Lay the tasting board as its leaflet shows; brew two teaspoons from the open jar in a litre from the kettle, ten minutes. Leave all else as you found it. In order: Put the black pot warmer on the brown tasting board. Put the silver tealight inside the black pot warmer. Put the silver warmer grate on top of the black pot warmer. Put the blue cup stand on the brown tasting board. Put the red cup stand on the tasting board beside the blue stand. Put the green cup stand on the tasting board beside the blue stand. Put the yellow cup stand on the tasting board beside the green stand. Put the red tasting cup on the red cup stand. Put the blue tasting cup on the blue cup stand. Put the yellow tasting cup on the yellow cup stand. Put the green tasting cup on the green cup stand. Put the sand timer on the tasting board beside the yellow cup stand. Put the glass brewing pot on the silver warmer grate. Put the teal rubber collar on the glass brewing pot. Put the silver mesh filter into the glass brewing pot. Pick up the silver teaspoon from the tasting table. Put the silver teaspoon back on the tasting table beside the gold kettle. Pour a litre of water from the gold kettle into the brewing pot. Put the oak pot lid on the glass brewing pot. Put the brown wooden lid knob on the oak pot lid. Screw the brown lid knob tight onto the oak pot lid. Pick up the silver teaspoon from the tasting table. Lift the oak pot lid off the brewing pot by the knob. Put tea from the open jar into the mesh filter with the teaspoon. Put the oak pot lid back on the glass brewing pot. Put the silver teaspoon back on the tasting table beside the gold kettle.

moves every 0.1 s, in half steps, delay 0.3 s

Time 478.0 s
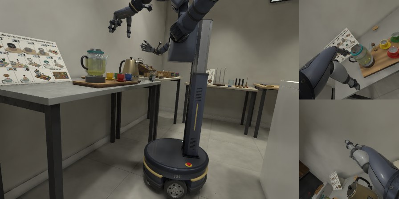C511 R489442716452492413416477549000t564596580i523580605m505584611r487579606l468568591e577415700 L455458487477597512586526456096t515512623i524394624m507394626r490460566l479461560e563415438

R497498499 B500500435
B500500439
L501500497 B500500443
B500500446
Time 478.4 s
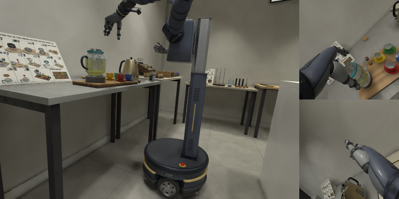C511 R527442731432492427430477568000t564596580i523580605m505584611r487579606l468568591e612415693 L439457516481597517573526436096t515512623i524394624m507394626r490460566l479461560e528415444

B500500451
B500500456
B500500462
R497500499 B500500466
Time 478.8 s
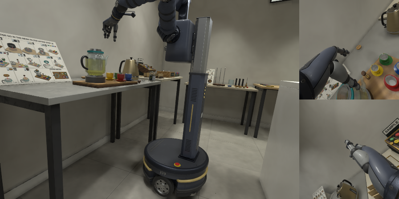C511 R551442735422492438441477577000t564596580i523580605m505584611r487579606l468568591e628415686 L432458536483597520562526426096t515512623i524394624m507394626r490460566l479461560e513415450

B500500471
B500500477
B500500483
R497500499 L501500497 B500500488
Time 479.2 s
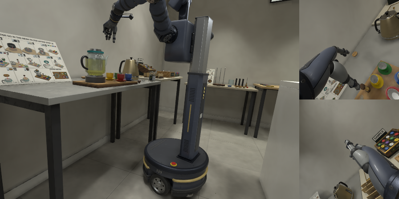C511 R572442735415492448451477584000t564596580i523580605m505584611r487579606l468568591e644415676 L429458552486597521553526419096t515512623i524394624m507394626r490460566l479461560e496415459

B500500494
hold
hold
L489500490
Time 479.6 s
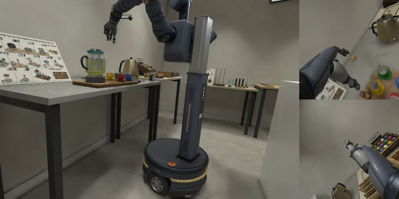C511 R578442735413492451454477586000t564596580i523580605m505584611r487579606l468568591e648415673 L429457558487597522550526417096t515512623i524394624m507394626r490460566l479461560e492415461

L474502481499498498500t500499500i500501500
L446510482498494497500t501500500
L421518491496492498500i500501500
L408526508495490496500t501500500m500501499
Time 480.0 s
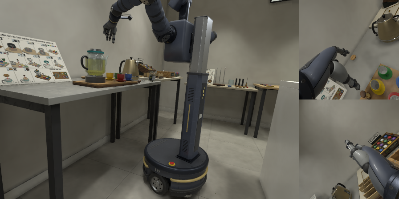C511 R578442735413492451454477586000t564596580i523580605m505584611r487579606l468568591e648415673 L427458555487597522550525417096t515512623i524395624m507394626r490460566l479461560e492416461

L407530528495488496500t500499501m500502500
L412530544493490497500
L418528549496492498500i500501500
L423530546496490498500i500501501
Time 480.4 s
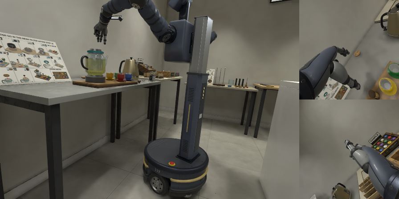C511 R578442735413492451454477586000t564596580i523580605m505584611r487579606l468568591e648415673 L408463557489598518557521420096t516511623i524396624m507395625r490460566l479461560e476423466

L426530547496488498500e420648586
L426528556496490498500t500499501m500501500e432608599
R503500501 L428526566496492500500t499500500i500501501m499500500e440570607
L431530574494490499500t500497501i500502501m500501500
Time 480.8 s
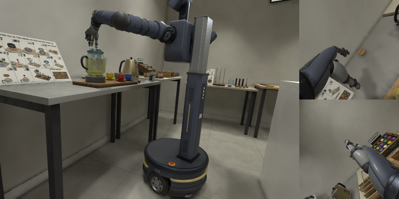C511 R578442735413492451454477586000t564596580i523580605m505584611r487579606l468568591e648415673 L391470566491599514563516424096t515510624i524396625m507396626r490460566l479461560e456452481

L432530576494490499500t500492502i500505501m500504500r500499498l500500498
L435532577496492498500t500497501i500499500m500501500r500499500l500500499
L438534577497490499500t500493501i500502500m500503500r500500499
L446542576496490500500t500503499i500499499m500500499r500500501l500500501
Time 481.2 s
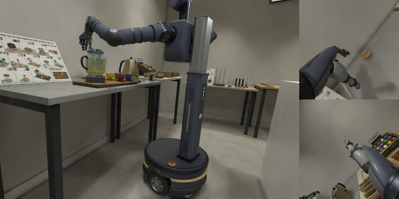C511 R578442735413492451454477586000t564596580i523580605m505584611r487579606l468568591e648415673 L375477581494599510568512428094t515507625i524399626m506398626r490460566l479461559e444464505

L453550575494490499500
L462562571494490499500m500499500
L472574565496490500500i500499500
L481582557497488499500
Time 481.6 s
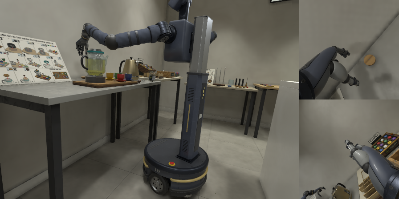C511 R578442735413492451454477586000t564596580i523580605m505584611r487579606l468568591e648415673 L363487598496600506573507432091t515506625i524400625m506399625r490460566l479461559e438465528

R499500498 L490588549496488498500
L498590542496490498500
R500500500 L503588538496492498500
L505572530497492499500
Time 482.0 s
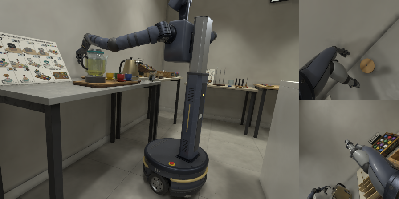C511 R578442735413492451454477586000t564596580i523580605m505584611r487579606l468568591e648415673 L359505610499600503579503438094t515508624i524399625m506399625r490460566l479461559e439468544

L504548521498494501500
L501526509
hold
L500500500
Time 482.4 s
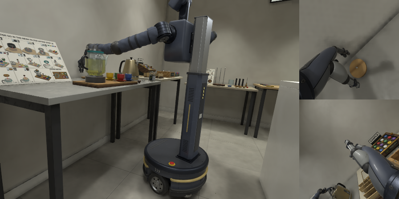C511 R578442735413492451454477586000t564596580i523580605m505584611r487579606l468568591e648415673 L360521617500600500582500443094t515508624i524399625m506399625r490460566l479461559e442471553

hold
hold
L499502498
L499506498t500499500i500501500m500501500
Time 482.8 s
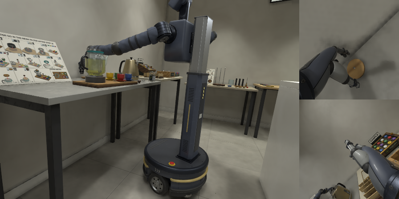C511 R578442735413492451454477586000t564596580i523580605m505584611r487579606l468568591e648415673 L360522617500600500582500443094t515508624i524399625m506399625r490460566l479461559e442471554

L500514500t500496501i500502501m500502500
L500522500t500491502i500505501m500504500r500500498l500500498
L500526500t500498500i500501500m500501500r500501500l501500500
L500528500t500495501i500502500m500502500r500500499l500500499
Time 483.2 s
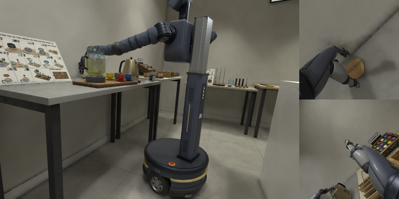C511 R578442735413492451454477586000t564596580i523580605m505584611r487579606l468568591e648415673 L360523617500600500582500443092t515506624i524399625m506399625r490460566l479461559e443472554

L500524500499500503500t500503499i500498499r500500501l500500501
L499516498t500497500i500502500m500504500r500500499l500499500
L500508500t500501500i500499500m500501500r500500501l500500501
Lt500502499i500500499m500499500
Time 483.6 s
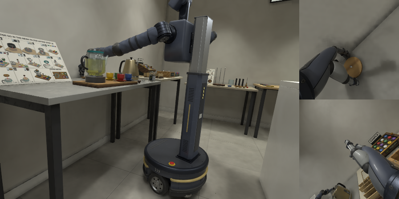C511 R578442735413492451454477586000t564596580i523580605m505584611r487579606l468568591e648415673 L360529617499600500582501443084t515501625i524402626m506402625r490460565l479461559e444473556

Li500500499
Lt500498499i500504500m500505500
Lt500489500i500512500m500512500
Lt500496501i500504501m500502500
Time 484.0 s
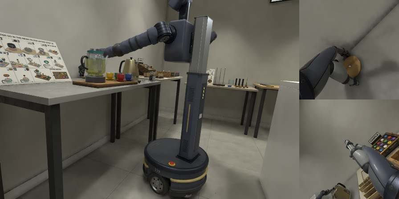C511 R578442735413492451454477586000t564596580i523580605m505584611r487579606l468568591e648415673 L360530617499600500582501443085t515503625i524403625m506403625r490460566l478461560e444473556

Lt500492501i500506501m500503500r500500498l501500498
Lt500501500i500501500r499500500l501500500
Lt500495500i500504500m500505500r500500499
Lt500491500i500505500m500506500r500499498l500499498
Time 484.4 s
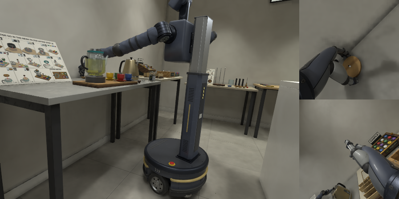C511 R578442735413492451454477586000t564596580i523580605m505584611r487579606l468568591e648415673 L360530617499600500582501443073t515497625i524409626m506409625r490460566l478461560e444473556

Lt500486500i499506500m500506499r500500497l501500497
Lr500500497l501500497
Lr500500497l500500498
Lt501488500i500506500m500506500r500500497l500500498
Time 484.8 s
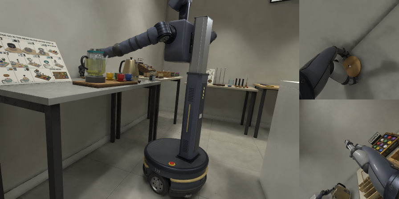C511 R578442735413492451454477586000t564596580i523580605m505584611r487579606l468568591e648415673 L360530617499600500582501443068t515495625i524412626m506412625r490459563l479460557e444473556

Lr500500497l500500498
Lr500499497l500499498
hold
Lr500499498l500499498
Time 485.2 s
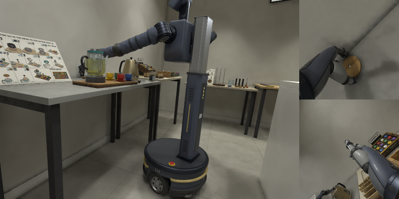C511 R578442735413492451454477586000t564596580i523580605m505584611r487579606l468568591e648415673 L360530617499600500582501443068t515495625i524412626m506412625r490460560l479461555e444473556

hold
Lr499499498l500499498
hold
L502498499
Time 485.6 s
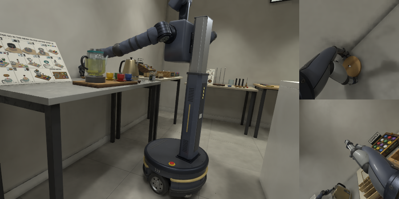C511 R578442735413492451454477586000t564596580i523580605m505584611r487579606l468568591e648415673 L360530617499600500582501443068t515495625i524412626m506412625r490459558l478459552e444473556

L502492499
L499478498
L500460496
L503430493502504499500e485484465
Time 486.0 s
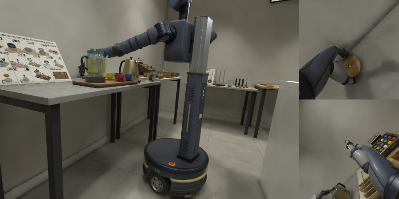C511 R578442735413492451454477586000t564596580i523580605m505584611r487579606l468568591e648415673 L360530617499600500582501443068t515495625i524412626m506412625r490458556l478459551e444474555

L507408489502508499500
L508396483500508500500
L508392483499510498500
L508394483499510498500
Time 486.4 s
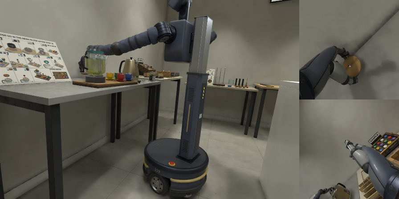C511 R578442735413492451454477586000t564596580i523580605m505584611r487579606l468568591e648415673 L360516616499600501580501441068t515495625i524412626m506412626r490458556l478459551e441471549

L508394483500510500500
L511396476500510500500
L517400468500510500500
L524410452501510497500
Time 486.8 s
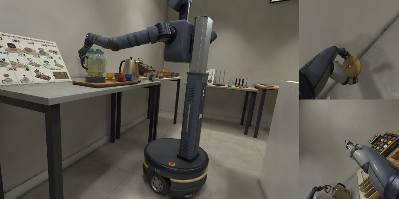C511 R578442735413492451454477586000t564596580i523580605m505584611r487579606l468568591e648415673 L362495612499600500577501436068t515495625i524412626m506412626r490458556l478459551e439465544

L530422439501512497500
L537440424500512500500e499486423
L543458414500510500500t502488500i499506500r500499500e506496411
L546476407499510498500
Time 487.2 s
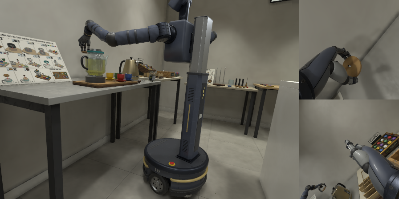C511 R578442735413492451454477586000t564596580i523580605m505584611r487579606l468568591e648415673 L367472602499600501570501429068t515495625i524412626m506412626r490458556l478459551e436458534

L547488406501510497500
L549498405501510497500
L551502404499510498500
L550502403499510498500
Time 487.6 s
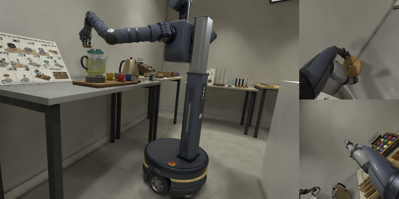C511 R578442735413492451454477586000t564596580i523580605m505584611r487579606l468568591e648415673 L376466585498600501565502424068t516495625i524412626m506413626r490457556l478459551e438458519

L548502404501508497500
L546502407501508497500
L546500412501510497500t499488500m500505499
L545498417499510498500e589364401
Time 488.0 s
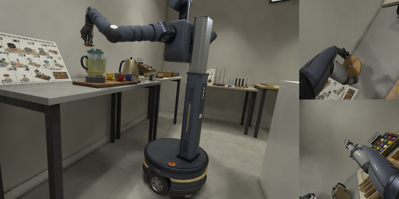C511 R578442735413492451454477586000t564596580i523580605m505584611r487579606l468568591e648415673 L388466562498600501559502419068t516495625i524412626m506413626r490457556l478459551e450456490

R503500501 L543498421500508500500e593362427
L541498415502506499500e593390449
L544500408502506499500e590424460
L545502403502508499500
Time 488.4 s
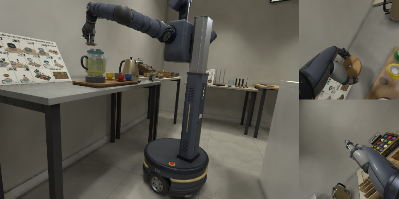C511 R578442735413492451454477586000t564596580i523580605m505584611r487579606l468568591e648415673 L398466543498600500553501415068t515495625i524412626m506412625r490457556l478459551e468431470

R497498499 L549504401502510499500
L548510404499510498500
L545516410499508498500
R500502500 L535522431499508498500
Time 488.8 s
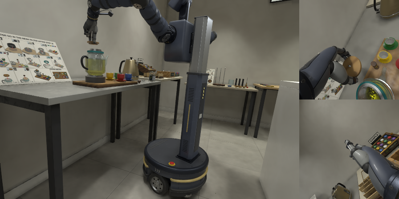C511 R578442735413492451454477586000t564596580i523580605m505584611r487579606l468568591e648415673 L409466523499600502548502412068t515495625i524412626m506412625r490457556l478459551e488419462

L519526459
R500500500 L508522483499502498500
hold
hold
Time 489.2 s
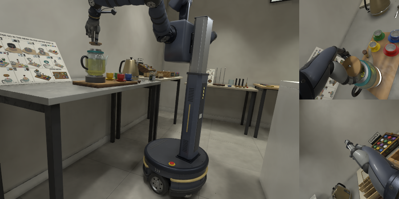C511 R578442735413492451454477586000t564596580i523580605m505584611r487579606l468568591e648415673 L417471508499600502543502410068t515495625i524412626m506412625r490457556l478459551e499420458

hold
L500502500
L499508498
L497514499
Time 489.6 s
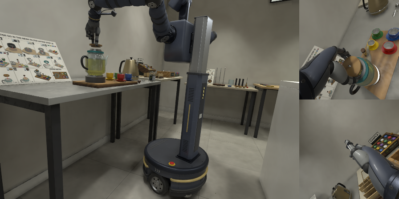C511 R578442735413492451454477586000t564596580i523580605m505584611r487579606l468568591e648415673 L417472507499600501543501410068t515495625i524412626m506412625r490457556l478459551e499420458

L498516501
L498514501
L500514500
L500510500
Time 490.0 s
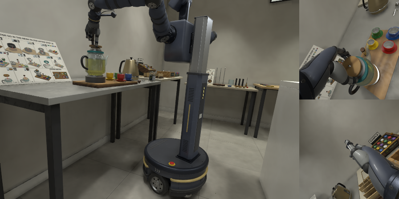C511 R578442735413492451454477586000t564596580i523580605m505584611r487579606l468568591e648415673 L417475507499600501543501410068t515495625i524412626m506412625r490457556l478459551e499421458

L501506502
hold
L500500500
hold
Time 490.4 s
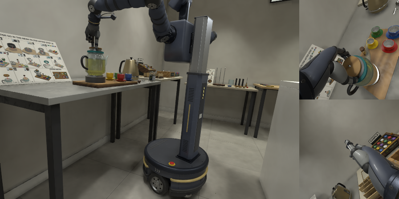C511 R578442735413492451454477586000t564596580i523580605m505584611r487579606l468568591e648415673 L417477507499600501543501410068t515495625i524412626m506412625r490457556l478459551e498421458

hold
Lt501494500i500503500m500503500
Lt499500500i500500501m500501500
Lt500501500i500498500m500498500
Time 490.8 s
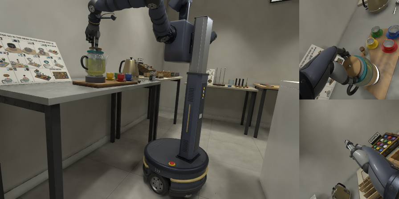C511 R578442735413492451454477586000t564596580i523580605m505584611r487579606l468568591e648415673 L417477507499600501543501410068t515495625i524412626m506412625r490457556l478459551e498421458

Lt500503500i500497500m500497500
Lt500503500i500496499m500496500
Lt500507500i500493500m500492500r500501502l500501501
Lt500505500m500493500r500503503l501503503
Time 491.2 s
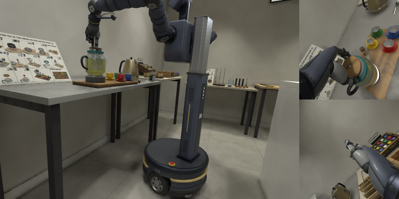C511 R578442735413492451454477586000t564596580i523580605m505584611r487579606l468568591e648415673 L417477507499600501543501410072t515497625i524410626m506410625r490457556l478459551e498421458

Lr500502506l501502505
Lt500501500i500499500r500501504
Ll500500502
Lr500500502l500500504
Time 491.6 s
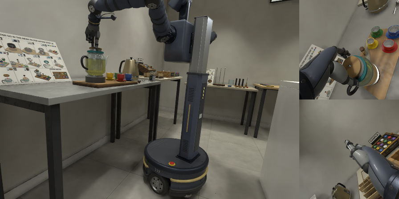C511 R578442735413492451454477586000t564596580i523580605m505584611r487579606l468568591e648415673 L417477507499600501543501410085t515503625i524403626m506403625r490460560l479461554e498421458

L500498500r500500502l500499503
L500488500r500500502l500500503
L500472500r500500502l501500501
L500460500r500500502
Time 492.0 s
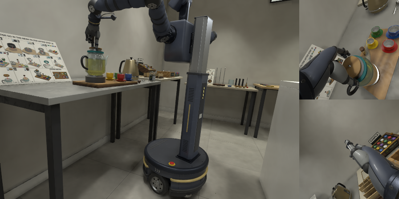C511 R578442735413492451454477586000t564596580i523580605m505584611r487579606l468568591e648415673 L417477507499600501543501410086t515504625i524402626m506403625r490460563l478461558e498421458

L502456499r500500502e502486503
L505462504500502500500t500499500m500501500r500500501
L512474516500506500500t500494501i500502500m500504500r500500499l500500499
L527478535500512500500t500501500i500499500m500501500r500500501l500500501
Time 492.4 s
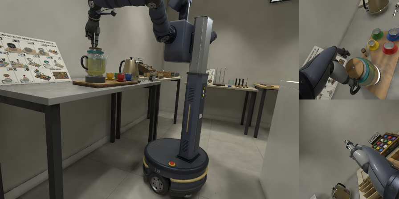C511 R578442735413492451454477586000t564596580i523580605m505584611r487579606l468568591e648415673 L417470507499600501543501410086t515504625i524402626m506402625r490460565l479461559e499420458

L543476558500516500500t500497500i500502500m500502500r500500499l500500499
L557480573500522500500t500501499i500502500m500503500r500500501l500500501
L561486578500530500500t500499499i500504500m500504500
R500500500 L561492582500534500500t500498499i500503499m500505500e483502503
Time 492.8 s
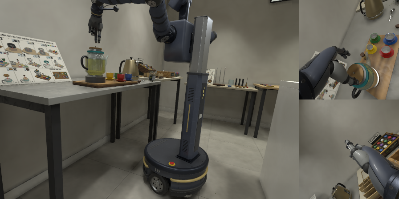C511 R578442735413492451454477586000t564596580i523580605m505584611r487579606l468568591e648415673 L422464515499600501535501406083t515502625i524403626m506405625r490460566l479461560e500418458

L563496585501534497500t500496500i500503500m500505500e475500506
L566500586501534497500t500495500i500504500m500505500
L566500586500532500500t500495500i500505500m500505500
L568504585500532500500t500495500i500510500m500505500
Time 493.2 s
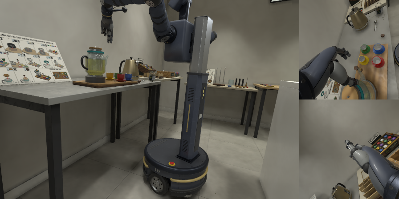C511 R578442735413492451454477586000t564596580i523580605m505584611r487579606l468568591e648415673 L434461531499600500515501401076t515499624i524407625m506410625r490460566l478461560e498418458

L566512586502532499500t500495500i500505500m500505500
L565524584502532499500t500495500i500505500m500505500
L561536582502534499500t500496500i500505500m500505500
L557550575502536499500t500496500
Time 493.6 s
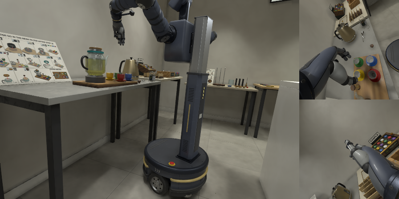C511 R579442735413492451454477586000t564596580i523580605m505584611r487579606l468568591e648415673 L451462552499600500487500401061t515493624i524416626m506417625r490460566l478461560e486422462

L553564569500536500500t500496500
L547576560500534500500t500499500
L540586553502532499500t500495500i500503500m500503500r500500499l500500499
L536592546502532499500t500498500i500501500m501500500r500499500
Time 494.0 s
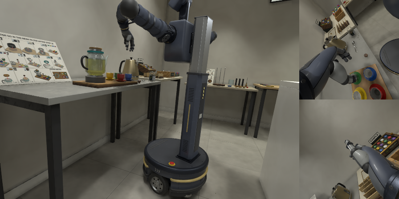C511 R578442735413492451454477586000t564596580i523580605m505584611r487579606l468568591e648415673 L462471567500600500464500407053t515488624i524421626m506421625r490460566l478461560e471431468

L534594543500530500500t500496500i500502500m500502500
L531596542500530500500t500499500i500499500m500499500r500500501
L530596540501530502500t500501500m500499500
L532594539501530502500t500501500
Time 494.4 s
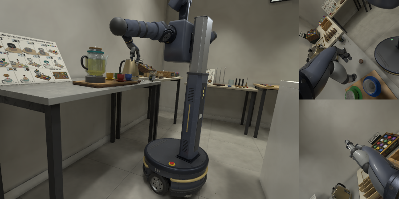C511 R578442735413492451454477586000t564596580i523580605m505584611r487579606l468568591e648415673 L471491579500600500442500419047t515485624i524423626m506423625r490460566l478461559e456451481

L531590537500528500500
L525576532500524500500r500500499
L516552521501516502500
L509528511501510502500
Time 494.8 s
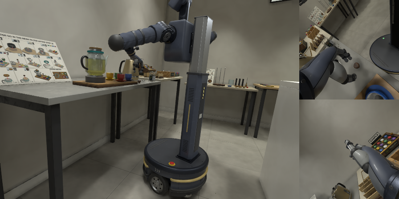C511 R578442735413492451454477586000t564596580i523580605m505584611r487579606l468568591e648415673 L479515589500600500423500436048t515485624i524422626m506422625r490460567l478461559e451474498

L504510502
hold
L500500500
hold
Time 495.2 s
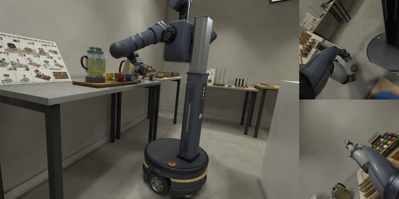C511 R578442735413492451454477586000t564596580i523580605m505584611r487579606l468568591e648415673 L481522592500600500418500443048t515485624i524422626m506422625r490460566l478461559e451479503

L500508500t500497500i500502500m500502500
L498520501501500497500t501491499i500504499m500504499r500500498l501500499
L497528502502500496500t500498500i500501500m500501500r500500501l501500500
L498528501t500493499i500504499m500504499r500500499l501500499
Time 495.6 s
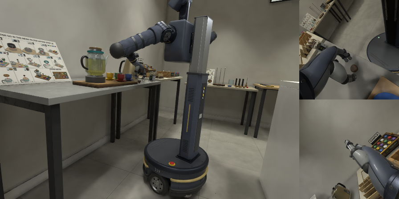C511 R578442735413492451454477586000t564596580i523580605m505584611r487579606l468568591e648415673 L481523592500600500418500443047t515484624i524422626m506422625r490460566l478461559e451480503

L500520500t499502500i500501500m500501500r500500501l500500501
hold
Lm500499501
Lt500497501i500503501m500503501
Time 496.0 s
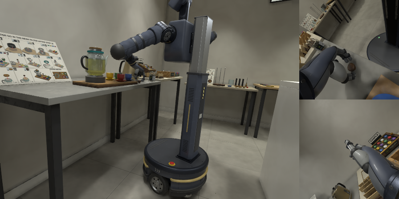C511 R578442735413492451454477586000t564596580i523580605m505584611r487579606l468568591e648415673 L481528592501600501418502443038t515478624i524426625m506426625r490460565l479461559e452481502

Lt500489500i500511500m500511500
Lt500488500i500512500m500512500
Lt500488500i500513500m500513500
Lt501499499i500501499m500500499
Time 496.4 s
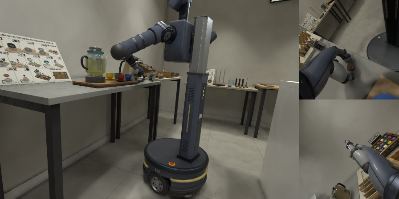C511 R578442735413492451454477586000t564596580i523580605m505584611r487579606l468568591e648415673 L481529592501600501418502443032t515477625i524430626m506429626r490460566l479461559e453482503

Lt501491497i499502498m500502497r500500498l500500498
Lt502484494i498504497m499504496r500500497l501500497
Lt502484495i498506498m499506497
Lt501485496i499509498m500508498r500500497l501499497
